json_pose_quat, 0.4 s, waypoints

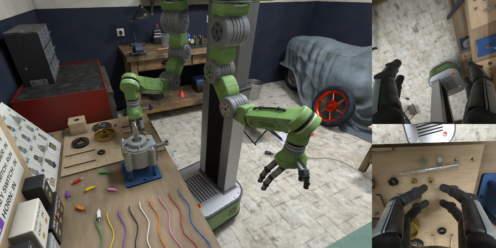R 413 -34 63, 0 0 -100, 18 98 0, 23, tips 18 -20 147, 18 19 147, -18 19 147, -18 -19 147. L 114 573 70, 0 0 -100, 85 -53 0, 126, tips 18 74 147, 18 -74 147, -18 -74 147, -18 74 147. Base. Camera 693 832 645, -47 -71 -52, -83 55 -1
{"right": {"position": [0.413, -0.034, 0.063], "rotation": [0.000, 0.090, 0.996, 0.001], "gripper": 0.023, "thumb": [0.018, -0.020, 0.147], "index": [0.018, 0.019, 0.147], "middle": [-0.018, 0.019, 0.147], "ring": [-0.018, -0.019, 0.147]}, "left": {"position": [0.114, 0.573, 0.070], "rotation": [0.001, -0.873, -0.487, -0.002], "gripper": 0.126, "thumb": [0.018, 0.074, 0.147], "index": [0.018, -0.074, 0.147], "middle": [-0.018, -0.074, 0.147], "ring": [-0.018, 0.074, 0.147]}, "base": [0.000, 0.000, 0.000]}

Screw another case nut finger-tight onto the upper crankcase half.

{"right": {"position": [0.407, -0.042, 0.046], "rotation": [0.000, 0.091, 0.996, -0.001], "gripper": 0.022}, "left": {"position": [0.114, 0.572, 0.070]}, "base": [0.000, 0.000, -0.001]}
